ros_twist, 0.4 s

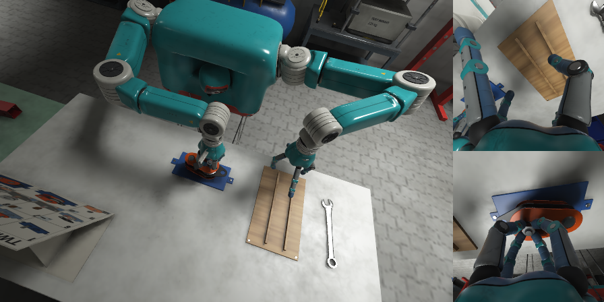R 368 102 84, 0 0 -100, -81 -59 0, 17, tips 0 -15 124, 16 0 124, 0 16 124, -16 0 124. L 331 357 136, 0 0 -100, -15 99 0, 82, tips 0 48 123, 92 0 112, 0 -48 123, -95 0 110. Base. Camera 731 187 703, -57 -6 -82, -29 95 13

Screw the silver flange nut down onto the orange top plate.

right_twist: {linear: {x: 0.000, y: 0.002, z: -0.002}, angular: {x: -0.01, y: 0.02, z: -2.09}}
right_gripper: {position: 0.000}
right_thumb: {thumb_x: 0.000, thumb_y: 0.027, thumb_z: -0.019}
right_index: {index_x: -0.041, index_y: 0.000, index_z: -0.028}
right_middle: {middle_x: 0.000, middle_y: -0.042, middle_z: -0.029}
right_ring: {ring_x: 0.040, ring_y: 0.000, ring_z: -0.025}
left_twist: {linear: {x: 0.000, y: 0.000, z: 0.000}, angular: {x: 0.00, y: 0.00, z: 0.00}}
left_gripper: {position: 0.082}
left_thumb: {thumb_x: 0.000, thumb_y: 0.000, thumb_z: 0.000}
left_index: {index_x: 0.000, index_y: 0.000, index_z: 0.000}
left_middle: {middle_x: 0.000, middle_y: 0.000, middle_z: 0.000}
left_ring: {ring_x: 0.000, ring_y: 0.000, ring_z: 0.000}
cmd_vel: {linear: {x: 0.000, y: 0.000}, angular: {z: 0.000}}
